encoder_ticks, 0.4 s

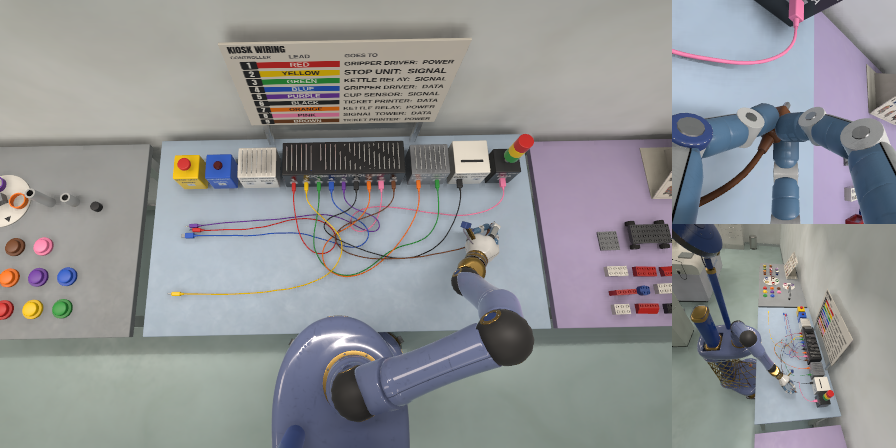R joints 69 50 21 120 -9 -44 44, 475 -427 99, 68 -53 -50, -34 -84 42, 3, tips 0 -13 145, 2 1 140, -10 8 145. Torso joints 590. Base. Camera 189 39 1264, 26 0 -97, -3 -100 0
2835,2614,2292,3408,1947,1552,2554,3,0,-13,145,2,1,140,-10,8,145,590,0,0,2048

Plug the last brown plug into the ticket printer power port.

2973,2785,2452,3183,1402,1758,2722,1,0,4,135,-8,-5,133,9,-9,129,589,0,0,2048
